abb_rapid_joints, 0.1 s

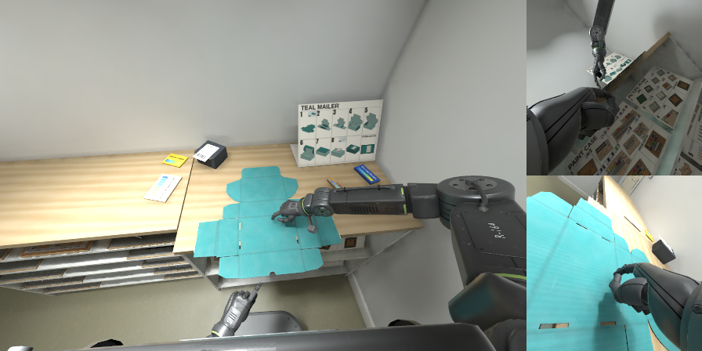R joints 74 46 -114 103 64 -22 6, 450 -111 886, 0 0 -100, 46 89 0, 0, tips 27 65 79, 24 92 102, 5 33 54, -8 32 49, -18 32 46. L joints -8 40 -78 104 -92 -46 111, 222 34 803, 49 -31 -81, -69 44 -58, 0, tips 28 -66 80, 25 -92 101, 5 -34 54, -9 -31 49, -19 -31 45. Torso joints 842. Base. Head -3 48. Camera 131 -5 1510, 67 -3 -74, -5 -100 0
T_ROB_R: MoveAbsJ [73.8,45.8,-114.5,102.6,63.5,-21.5,6.3], vmax, fine, tool0;
T_ROB_R: g_MoveTo 0.0;
T_ROB_R: Set_thumb [27.4,65.3,79.3];
T_ROB_R: Set_index [24.1,92.4,101.7];
T_ROB_R: Set_middle [4.7,33.4,54.2];
T_ROB_R: Set_ring [-8.4,31.6,49.3];
T_ROB_R: Set_little [-18.3,31.7,45.8];
T_ROB_L: MoveAbsJ [-8.3,39.9,-78.4,103.5,-92.3,-46.2,111.1], vmax, fine, tool0;
T_ROB_L: g_MoveTo 0.0;
T_ROB_L: Set_thumb [27.9,-65.8,79.7];
T_ROB_L: Set_index [24.5,-91.9,101.5];
T_ROB_L: Set_middle [4.8,-34.0,53.6];
T_ROB_L: Set_ring [-8.6,-31.4,49.3];
T_ROB_L: Set_little [-18.8,-31.0,45.4];
Set_torso [841.6];
Set_base [0.0,0.0,0.0];
Set_head [-3.0,48.0];

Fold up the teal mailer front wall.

T_ROB_R: MoveAbsJ [72.8,45.3,-114.5,101.4,63.1,-20.8,6.2], vmax, fine, tool0;
T_ROB_R: Set_thumb [27.3,65.6,79.9];
T_ROB_R: Set_middle [4.7,33.4,54.1];
T_ROB_R: Set_ring [-8.4,31.6,49.1];
T_ROB_R: Set_little [-18.1,31.7,45.7];
T_ROB_L: MoveAbsJ [-5.6,37.7,-77.0,100.5,-90.2,-43.4,111.6], vmax, fine, tool0;
T_ROB_L: Set_thumb [27.8,-65.4,79.3];
T_ROB_L: Set_ring [-8.7,-31.7,49.6];
T_ROB_L: Set_little [-18.7,-31.0,45.3];
Set_base [0.1,-0.2,0.0];
Set_head [-3.1,48.0];
